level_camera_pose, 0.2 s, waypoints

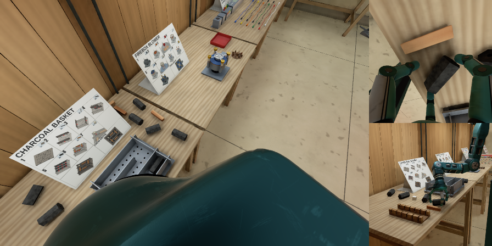R -337 816 -166, 0 100 0, -17 0 99, 94, tips 0 -35 152, 56 32 153, -57 33 152. Base. Camera 850, 0 86 52, 100 0 0
R416704209500600500483500599094t500500500i500500500m500500500 B500500500

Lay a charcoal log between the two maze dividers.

R416704208500600500483500599085i491495500m510494500
